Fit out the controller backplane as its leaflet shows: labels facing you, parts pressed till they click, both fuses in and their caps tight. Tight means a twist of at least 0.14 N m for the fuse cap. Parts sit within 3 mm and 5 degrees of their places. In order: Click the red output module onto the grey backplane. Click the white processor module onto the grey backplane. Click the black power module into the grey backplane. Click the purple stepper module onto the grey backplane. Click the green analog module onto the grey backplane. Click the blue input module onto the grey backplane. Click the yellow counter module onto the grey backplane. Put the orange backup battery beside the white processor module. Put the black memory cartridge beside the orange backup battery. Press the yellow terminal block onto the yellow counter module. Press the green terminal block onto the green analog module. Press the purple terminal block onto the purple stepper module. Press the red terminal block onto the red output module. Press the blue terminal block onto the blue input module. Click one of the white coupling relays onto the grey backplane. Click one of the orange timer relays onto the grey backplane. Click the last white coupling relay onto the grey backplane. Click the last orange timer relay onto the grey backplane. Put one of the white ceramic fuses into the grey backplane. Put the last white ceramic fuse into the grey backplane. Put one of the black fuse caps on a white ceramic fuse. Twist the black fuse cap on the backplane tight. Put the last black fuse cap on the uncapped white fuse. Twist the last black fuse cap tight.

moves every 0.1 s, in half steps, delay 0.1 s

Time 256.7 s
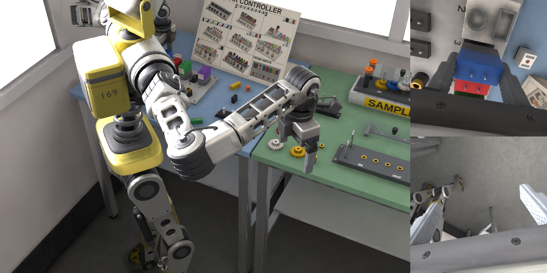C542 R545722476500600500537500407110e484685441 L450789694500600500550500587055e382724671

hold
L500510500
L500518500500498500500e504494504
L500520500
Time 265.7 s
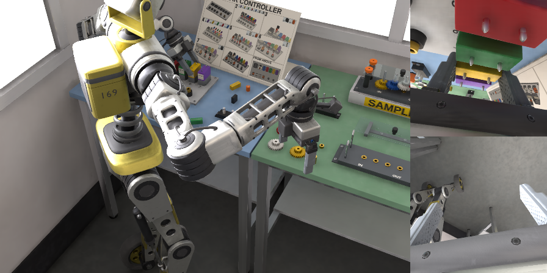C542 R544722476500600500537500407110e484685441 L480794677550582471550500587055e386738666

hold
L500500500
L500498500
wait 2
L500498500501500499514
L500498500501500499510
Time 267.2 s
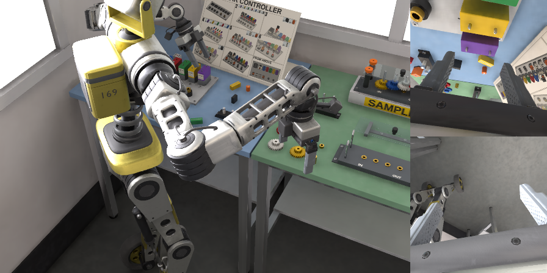C542 R545722476500600500537500407110e484685441 L489781673540587472558500582065e394731675

L564498474515520518500e603552502
L577506469518522518500e623558491
L588512467520524520500
L595514465524526521500
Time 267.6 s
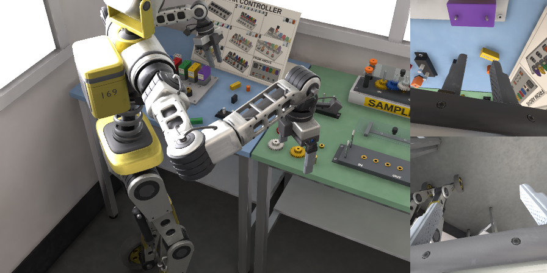C542 R544722476500600500537500407110e484685441 L503782667523595478569500572033e415739677

L601512462527530521500
L598510465527528519500
L585510469524524516500
L562508478518518510500
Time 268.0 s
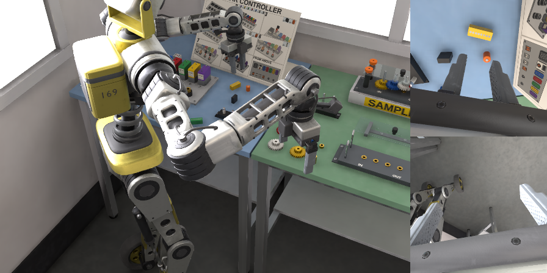C542 R545722476500600500537500407110e484685441 L523785660504600493582500557033e447743671

L541506488511512506500
L518502496
L504500499503502500500
L500500500
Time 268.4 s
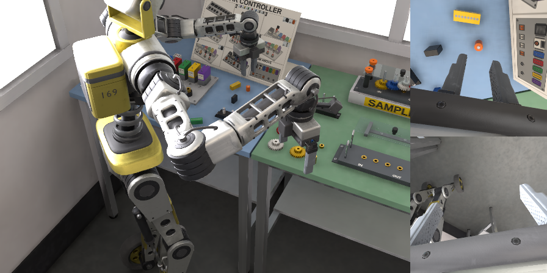C542 R545722476500600500537500407110e484685441 L531786657500600500586500550033e460741665

hold
L501504499
L501516499499500499500
L500530500
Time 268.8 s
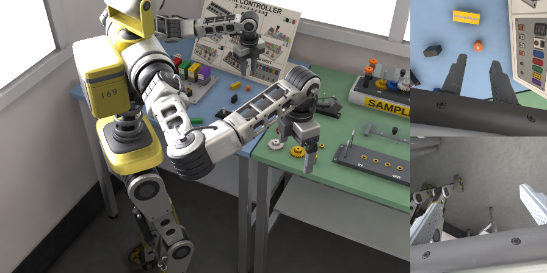C542 R545722476500600500537500407110e484685441 L531786657500600500586500550033e460741665

L499546501
L500556500
L500560500
L500554500
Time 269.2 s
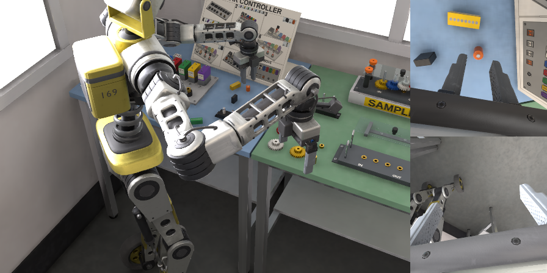C542 R545722476500600500537500407110e484685441 L531796657500600500587500550033e459743663

L499540499
L500526500
L500512500
L500504500499498499467
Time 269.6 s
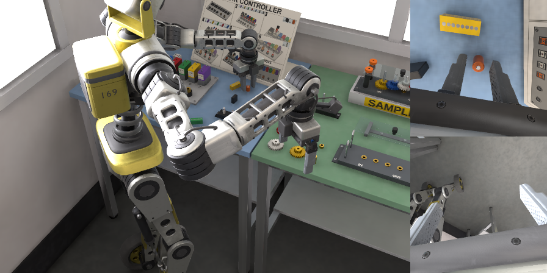C542 R545722476500600500537500407110e484685441 L531804657500600500587500550033e459746661

hold
L499500501500500500500
L500500500
L499494501
L494472503
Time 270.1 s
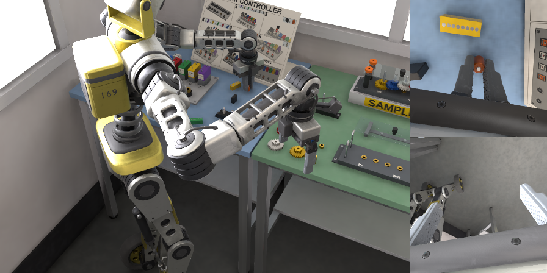C542 R545722476500600500537500407110e484685441 L531804657500600500586500551014e458746661

L483452508500502500500
L456440518500508500500e460482542
L429440531499512501500
L408442540499514501500
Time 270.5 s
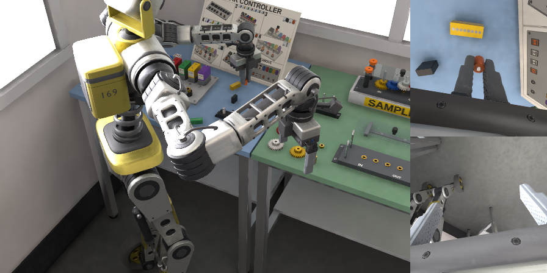C542 R545722476500600500537500407110e484685441 L527796659501600500588499548014e454744666

L398444545499516501500
L394446546499518501500
L391450546500518503500
L388462549501518501500
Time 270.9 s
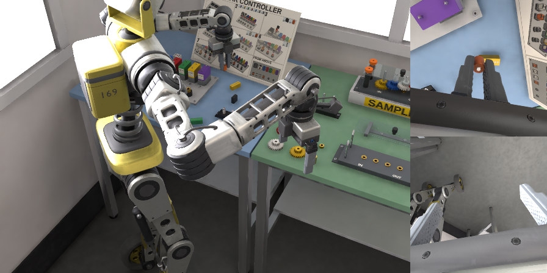C542 R545722476500600500537500407110e484685441 L506784668501600500592499538014e434738677

L385474549500518500500
L384488550499518501500
L388496549499518501500
L398498545500516503500
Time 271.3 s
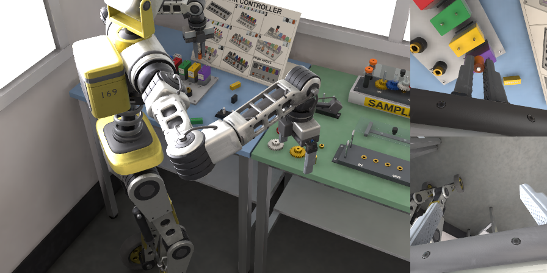C542 R544722476500600500537500407110e484684441 L482778678501600500597499526014e409721685

L405498540501516501500e463318497
L402500543500516500500
L391498552499516499500
L389500550500516500500
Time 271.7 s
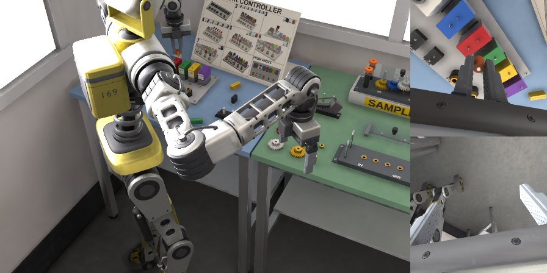C542 R545722475500600500537500407110e484685441 L460778687500600500599500513015e399684684

L399504546500516500500
L425512532500514500500
L453522521501508501500
L477522511501504501500
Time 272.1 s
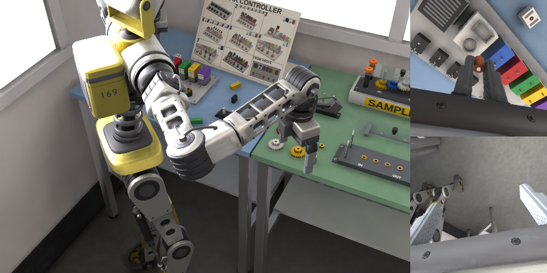C542 R544722476500600500537500407110e484685441 L440779696501600500600499502015e396669678

hold
hold
hold
hold
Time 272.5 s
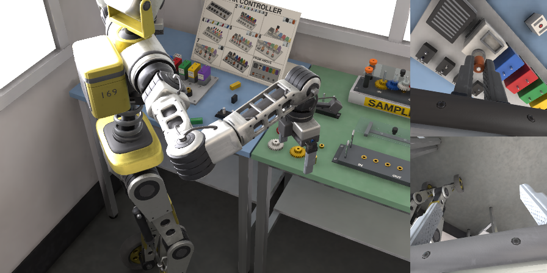C542 R545722476500600500537500407110e484685441 L437782697500600500600500500015e396670679

L500510497
L499520496
L500522497
L500516500
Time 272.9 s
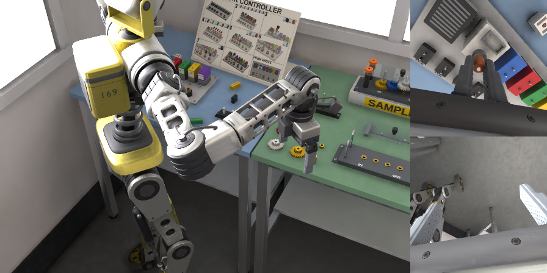C542 R545722476500600500537500407110e484685441 L436784697500600500600500500015e396671679

L500514500
L500514500
L500516500
L500516500
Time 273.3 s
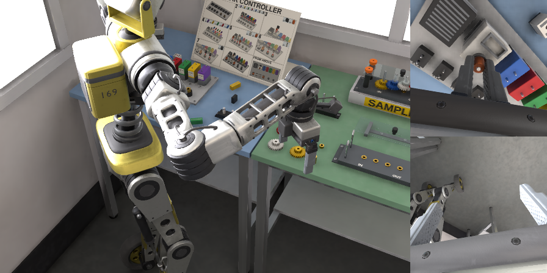C542 R545722476500600500537500407110e484685441 L437787697500600500600500500015e397674681

L499516499
hold
L500508497
L500502497
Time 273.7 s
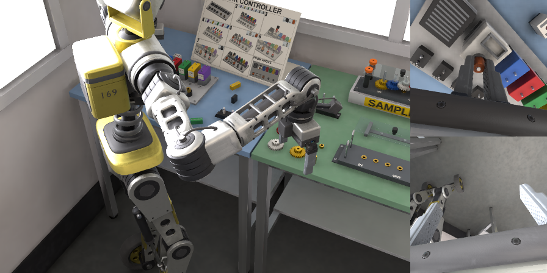C542 R544722475500600500537500407110e484684441 L437787697500600501600500500015e397674681

hold
hold
hold
L500502497497500500515
L500502497497500500510
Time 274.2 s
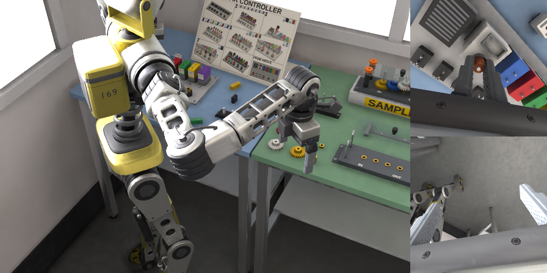C542 R544722476500600500537500407110e484685441 L437787697500600501600500500015e397674681

hold
hold
L503486500500502500500
L504466499503504500500
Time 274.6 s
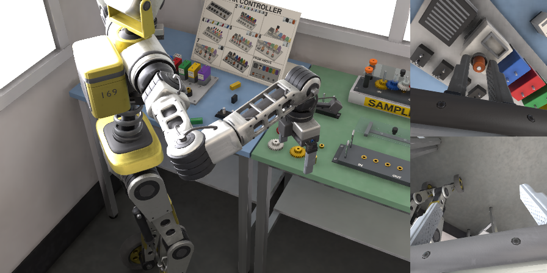C542 R545722476500600500537500407110e484685441 L437787697500600499600500500025e397674681

L517452489503514500500
L537450475500530500500
L560466458500548500518
L580488444500566500500
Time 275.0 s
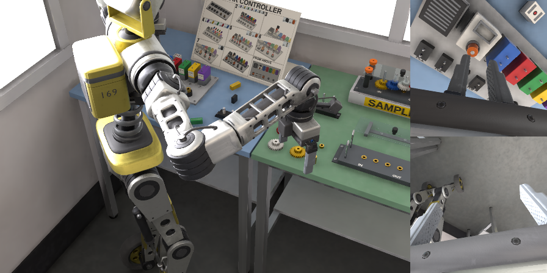C542 R544722475500600500537500407110e484685441 L441779694500600500599500489025e396669678

L589504434499576501500
L595510431499580501500
L594514433499578499500
L589514437499574499500
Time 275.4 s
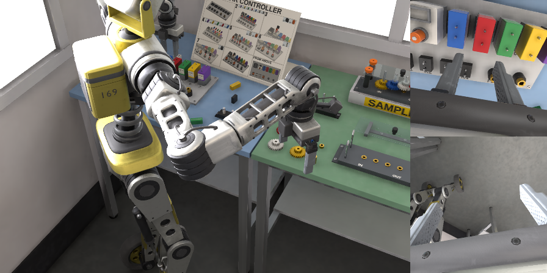C542 R545722476500600500537500407110e484685441 L459778681499600500580501440043e399682684

L588512438500572500500e542678503
L591512435500576500500
L595512431500580500500
L594516430500578500500
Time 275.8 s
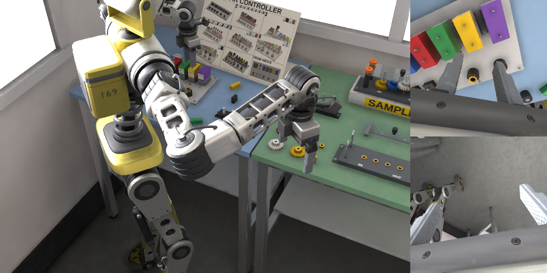C542 R544721476500600500537500407110e484684441 L478780668500600500537500407043e408718685

L597514430500578500500
L595514431500580500500
L592514431500578500500
L588514435501574499500
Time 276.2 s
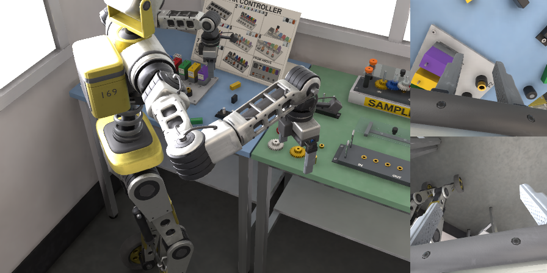C542 R545722476500600500537500407110e484684441 L499783653499600500479500402043e432736679

L577512444500564497500
L555508459499548499500
L533504476500530500500
L516502490500514500500
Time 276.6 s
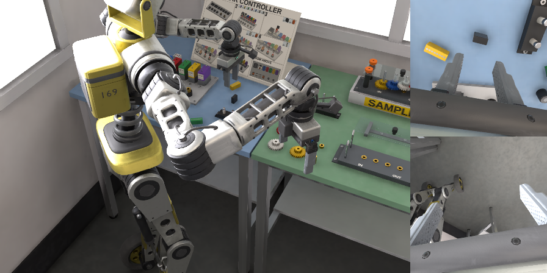C542 R545722476500600500537500407110e484684441 L515786642500600500437500422043e450740672

hold
hold
hold
hold
L500512500500498500500
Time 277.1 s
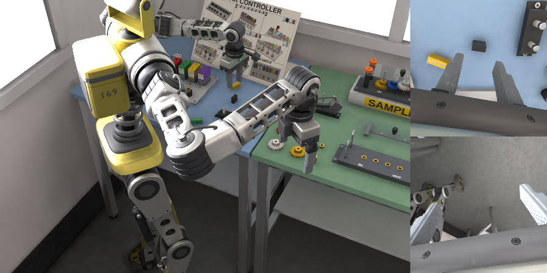C542 R544722476500600500537500407110e484684441 L517786640500600500433500426043e452739671

L499526499500496500500
L499542499500494500500
L499552499500492497500
L499558499
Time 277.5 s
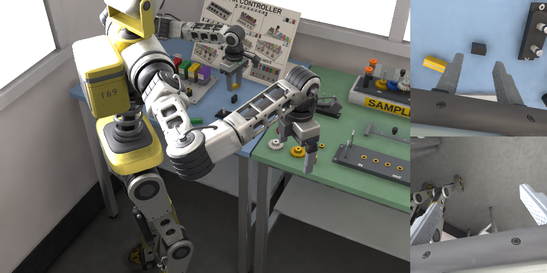C542 R545722476500600500537500407110e484684441 L516791640500600500435500424043e451741670

L500554500500496500500
L500542500
L500530500500498500500
L500516500
